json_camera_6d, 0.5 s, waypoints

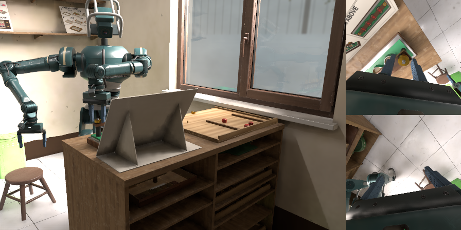R -758 164 1581, -2 97 25, -99 2 -14, 110. L -331 18 1285, -2 97 24, -98 -7 19, 42. Base. Camera 1244, 2 -97 -25
{"right": {"position": [-0.758, 0.164, 1.581], "rotation": [0.145, 0.246, -0.958, -0.989, 0.019, -0.144], "gripper": 0.110}, "left": {"position": [-0.331, 0.018, 1.285], "rotation": [-0.204, 0.233, -0.951, -0.979, -0.066, 0.194], "gripper": 0.042}, "base": [0.000, 0.000, 0.000]}

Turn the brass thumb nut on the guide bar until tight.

{"right": {"position": [-0.758, 0.164, 1.581], "rotation": [0.144, 0.246, -0.958, -0.989, 0.019, -0.144], "gripper": 0.110}, "left": {"position": [-0.331, 0.018, 1.285], "rotation": [-0.058, 0.240, -0.969, -0.998, -0.030, 0.052], "gripper": 0.042}, "base": [0.000, 0.000, 0.000]}
